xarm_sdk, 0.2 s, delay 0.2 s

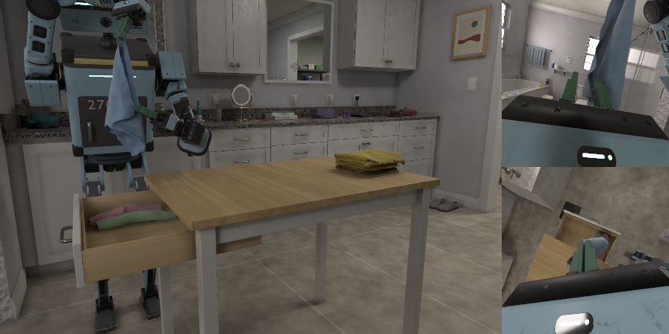R 503 -3 1225, 34 -41 -85, -81 -59 -4, 2. L 542 16 1013, 10 -90 43, -99 -10 2, 27. Base. Camera 1630 -150 1017, -87 45 -18, 46 89 -1
right.set_servo_cartesian([502.7, -3.5, 1225.3, -177.2, -32.1, -55.6])
right.set_gripper_position(15)
left.set_servo_cartesian([541.6, 15.9, 1013.4, 2.1, -64.4, 93.8])
left.set_gripper_position(211)
base.move(0.0, 0.0, 0.0)

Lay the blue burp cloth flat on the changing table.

right.set_servo_cartesian([502.5, -3.3, 1225.4, -177.2, -32.1, -55.6])
right.set_gripper_position(0)
left.set_servo_cartesian([542.6, 13.2, 1014.0, 2.1, -64.4, 93.9])
base.move(0.0, 0.2, 0.0)
